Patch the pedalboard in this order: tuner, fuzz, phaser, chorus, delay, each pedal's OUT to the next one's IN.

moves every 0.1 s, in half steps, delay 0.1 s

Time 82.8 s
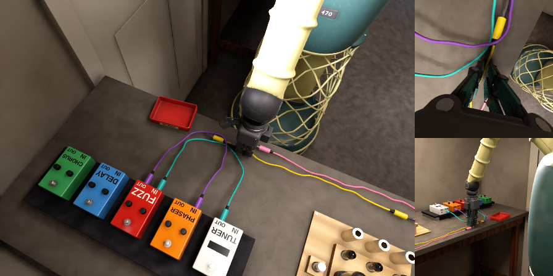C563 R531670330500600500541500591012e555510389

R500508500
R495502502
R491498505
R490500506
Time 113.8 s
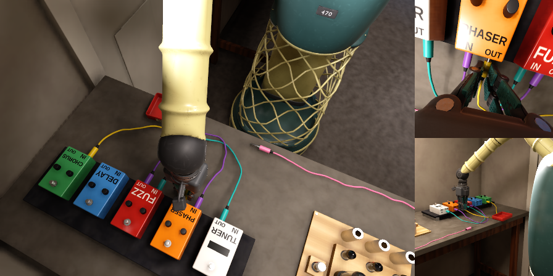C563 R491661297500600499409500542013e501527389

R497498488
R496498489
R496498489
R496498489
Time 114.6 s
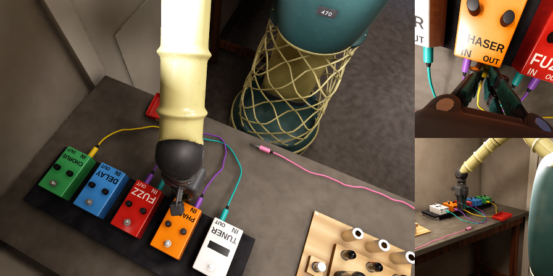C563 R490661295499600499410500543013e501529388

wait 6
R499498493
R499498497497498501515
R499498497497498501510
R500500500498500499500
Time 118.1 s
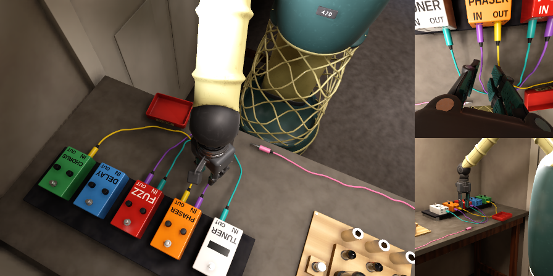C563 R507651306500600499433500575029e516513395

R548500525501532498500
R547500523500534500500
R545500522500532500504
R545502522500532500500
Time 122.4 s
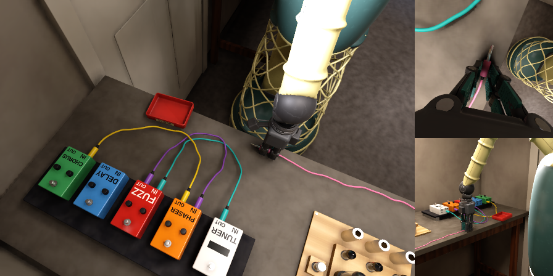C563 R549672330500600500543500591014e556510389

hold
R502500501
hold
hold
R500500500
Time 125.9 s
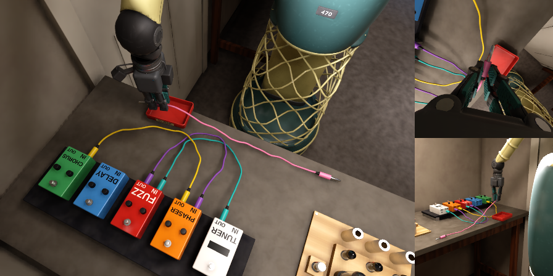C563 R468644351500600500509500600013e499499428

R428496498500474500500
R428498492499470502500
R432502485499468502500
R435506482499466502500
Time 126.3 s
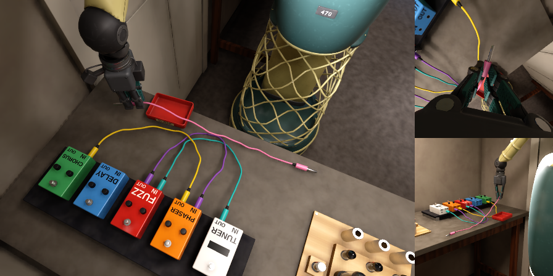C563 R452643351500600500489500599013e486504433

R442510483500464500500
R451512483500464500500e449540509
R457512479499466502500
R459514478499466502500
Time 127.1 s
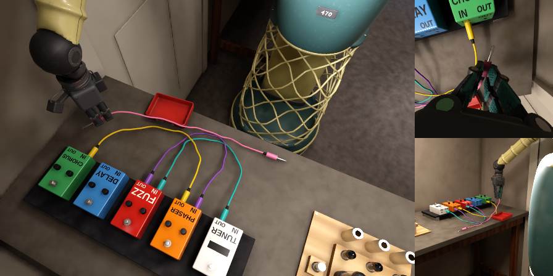C563 R430649342500600501440500580013e466522433

hold
hold
hold
hold
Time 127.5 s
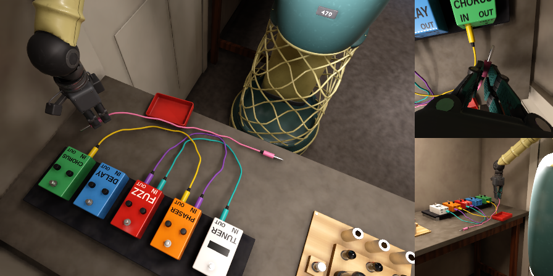C563 R429650342500600500438500578013e465523433

Re505498494
Re525486476
R503498499e540478464
Re544478459
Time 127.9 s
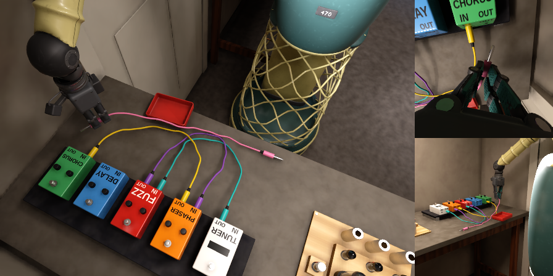C563 R429650342500600499438501578013e467521431

Re544482459
Re544484459
Re545488457
Re547490458
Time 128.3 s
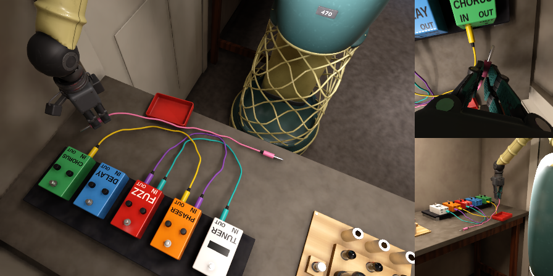C563 R429650342500600500438500578013e477517423

Re537494465
hold
hold
hold
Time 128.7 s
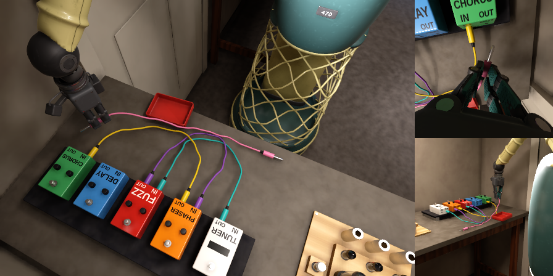C563 R429650342500600500438500578013e484515416

hold
hold
R496500498500492500500
R488504497500484500500
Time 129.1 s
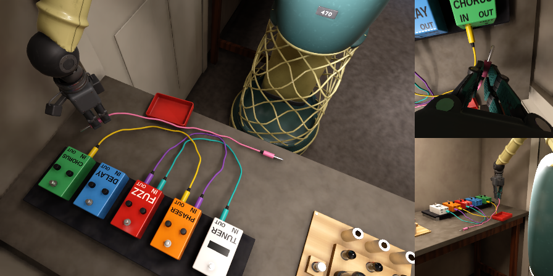C563 R429650342500600500438500578013e484515416

R482510496500478500500
R479516492500472500500
R480520490500470500500
R481522489499470502500
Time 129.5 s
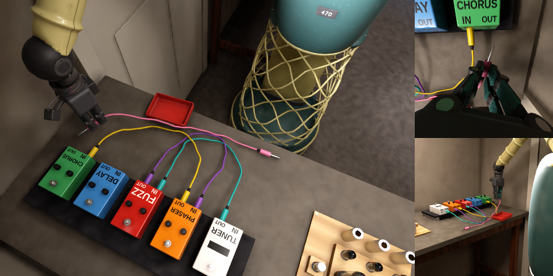C563 R426652341500600500426500567013e479519417

R483524489499470502500
R485526490500470500500
R489524490500478500500
R493516492499484502500
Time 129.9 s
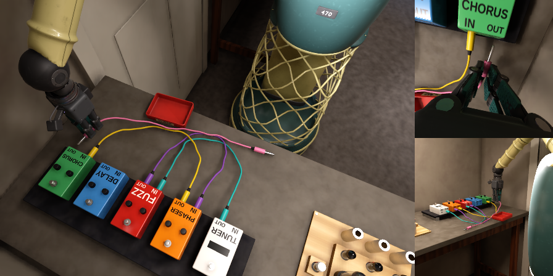C563 R422657339500600500414500551013e473525417

R497506496
hold
R502498501
hold
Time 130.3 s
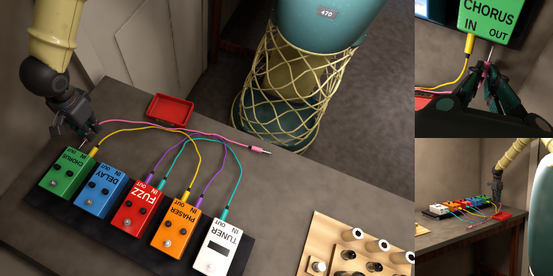C563 R420660337500600500409500542013e471527416

hold
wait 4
R503498499
hold
hold
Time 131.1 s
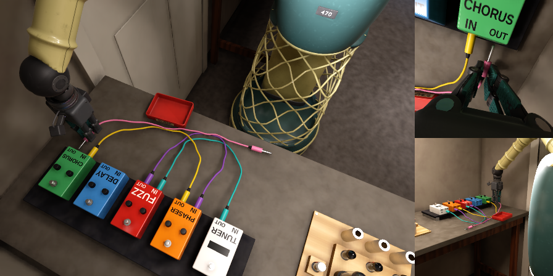C563 R420660337500600500409500542013e471527416

hold
R500502496
R500506491
hold
hold
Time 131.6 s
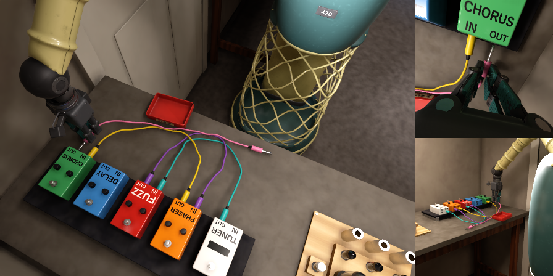C563 R420661336500600500409500542013e471528415

R502498501
hold
hold
hold
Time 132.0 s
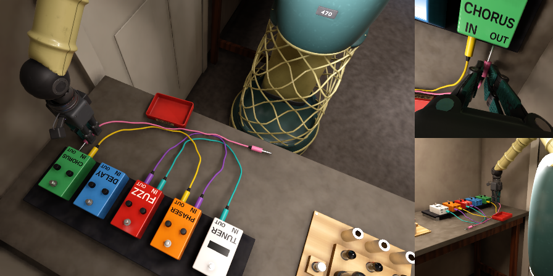C563 R420661336499600500409500542013e471528415

R501498498
R500498496
hold
hold
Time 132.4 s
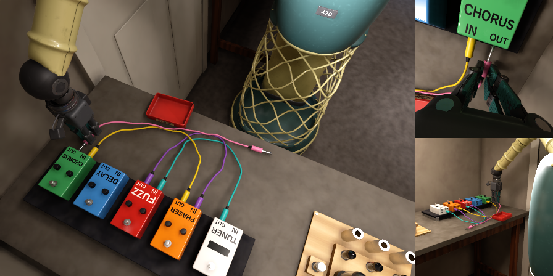C563 R420661336500600500409500542013e471528415

R499498497
R500498496
R501500494
hold
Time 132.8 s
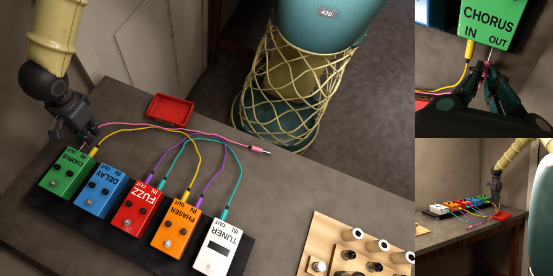C563 R420661335500600500409500542013e471529414

R498500495501498498500
R496500494
R497502492
R499502493
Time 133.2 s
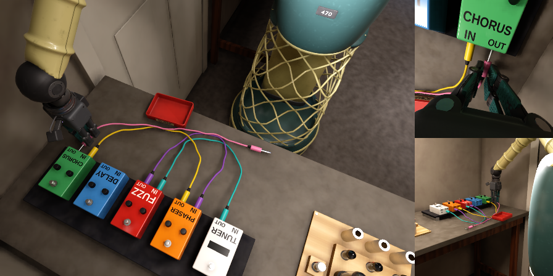C563 R419660334500600500409500542013e471530414

R499502493
R498502490
hold
hold
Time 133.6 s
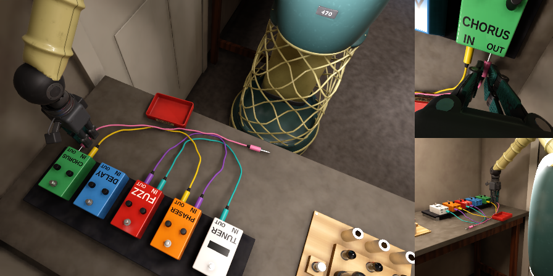C563 R419660333500600500409500542013e471530413

hold
hold
R500502496
R496502494
R497502492
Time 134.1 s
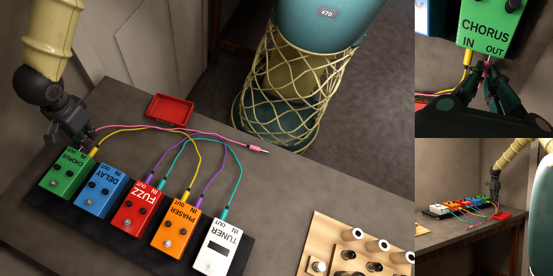C563 R418660332500600500409500542013e471531413

R497504492500500500500
R498502490
R497502488
R497502488
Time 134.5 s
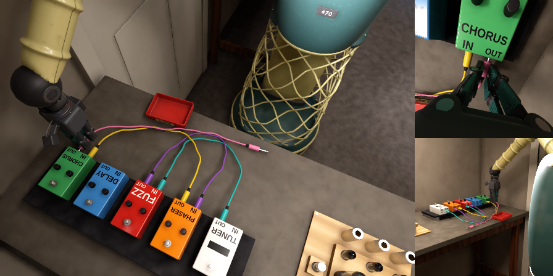C563 R418660331500600500409500542013e471532412

R498502486
R497502488
R497502488
hold
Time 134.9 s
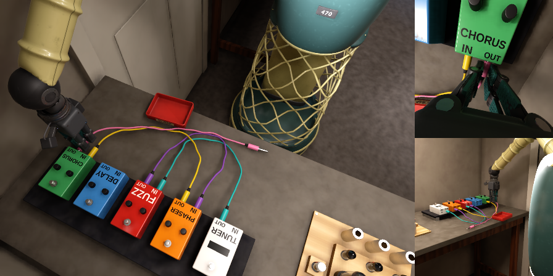C563 R418660330500600500409500543013e471533411

R498502490
R498502490
R498502490
R498502490
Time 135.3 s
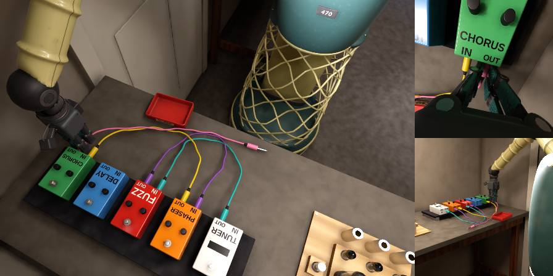C563 R417660329500600500409500542013e470533411

R498502490
R499502488
hold
R497502488
hold
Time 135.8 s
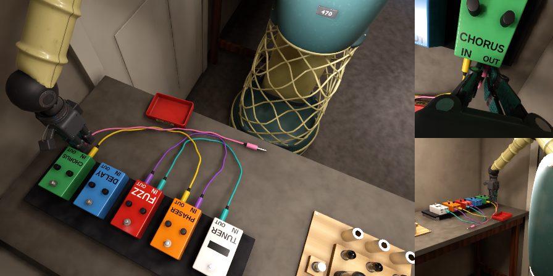C563 R417660329500600500409500542013e470534410

hold
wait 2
R499502493
R502502496497500501514
R502502496497500501510
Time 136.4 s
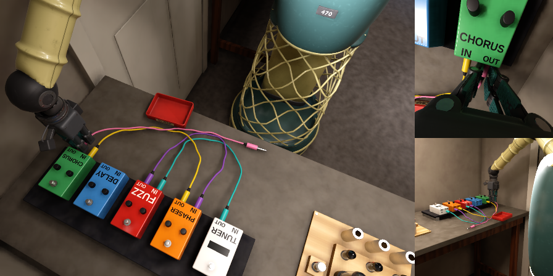C563 R417660329500600501409500542013e470534410

hold
hold
hold
R501498503
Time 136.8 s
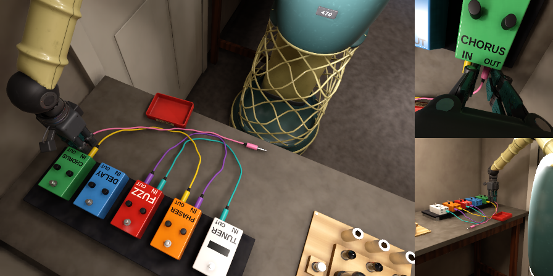C563 R417661328500600500409500542024e471533410

R499498502
R502492501
R504482502500500500505
R504470506
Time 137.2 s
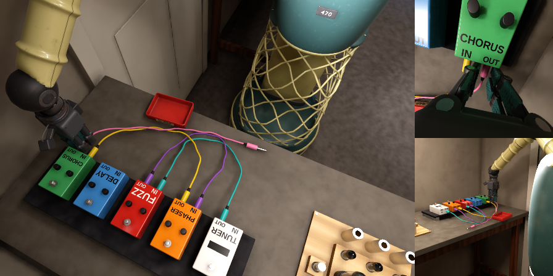C563 R417660329500600499409500542024e470533411

R504466511
R503478508502500501496
hold
R501500498
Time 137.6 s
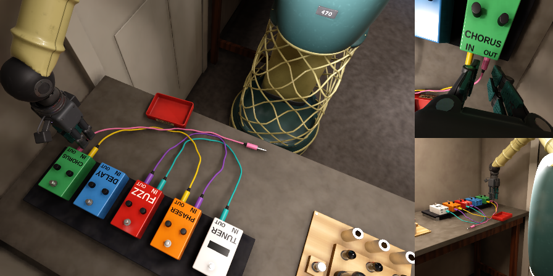C563 R417654330500600500409500542025e472529413

hold
hold
hold
hold
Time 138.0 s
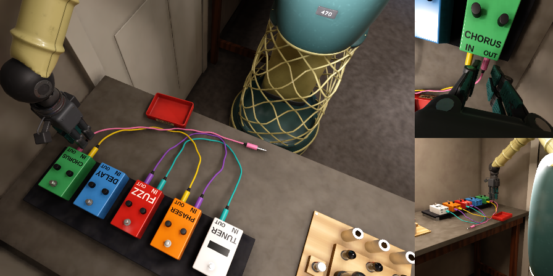C563 R417654330500600500409500542025e472529413

R519494507500492500500
R542486514500486500504
R566478519500480500500
R582476520500474500500
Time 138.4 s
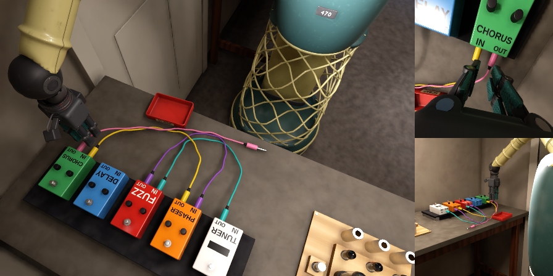C563 R423653332500600500407500536030e473526415

R587484518500470500497
R584492514500468500500
R580498514501468498500
R579500512501468498500e508478520
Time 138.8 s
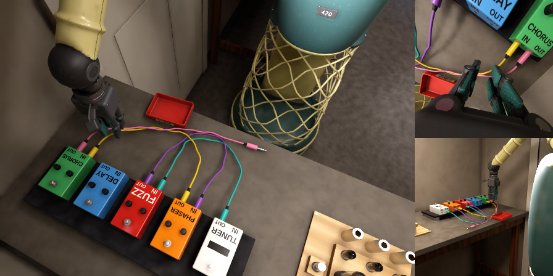C563 R442650336499600500401499513026e480517420

R581500508501468498500
R581496503501468498500
R580498501501468498500
R575498501500468500500
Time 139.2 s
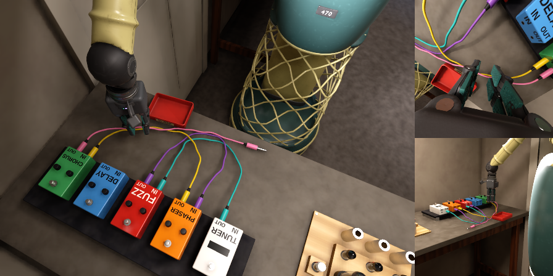C563 R459650337500600500401500489026e483512422

R575500501500466500500
R576502503501466498500
R572504502501468498500
R570506498500468500500
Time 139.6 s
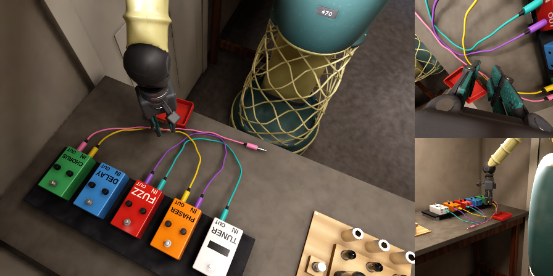C563 R475650338500600500407500464026e487509423

R571504496500468500500
R572502497501468498500
R574502498501468498500
R575504496501468498500
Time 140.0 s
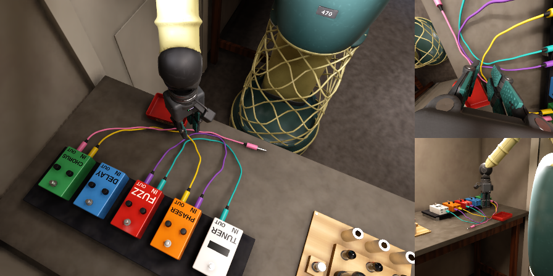C563 R491651337500600500418500443026e491507421

R578502495498466499500e511500492
R579502498498466499500
R576504499500468500500
R575510496501468498500
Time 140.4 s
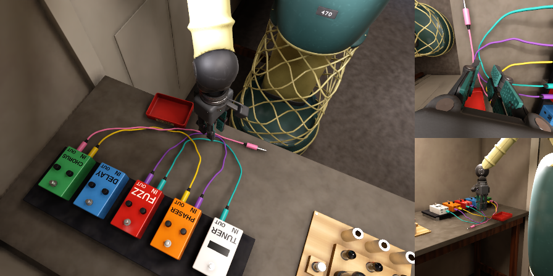C563 R508652337500600500435500424026e494507418

R574520494501468498500
R571530495501468498500
R571538496500466500500
R567542495498468499500
